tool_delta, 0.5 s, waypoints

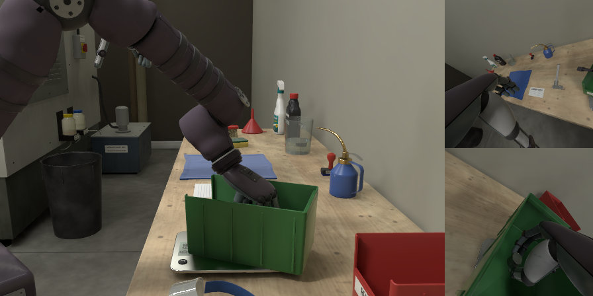R 67 364 761, 0 100 0, 93 0 -37, 20, tips 15 24 139, 24 59 140, 6 60 140, -9 37 58, -23 35 52. L -233 24 961, 0 100 0, -69 0 -72, 114, tips 15 24 137, 21 -109 141, 4 -109 141, -13 -110 136, -28 -111 118. Camera 411, 0 23 97, 100 0 0

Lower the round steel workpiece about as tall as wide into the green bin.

R500500500500500500505t500497500i500504500m500504500r500500500l500500500 L500500500500500500500
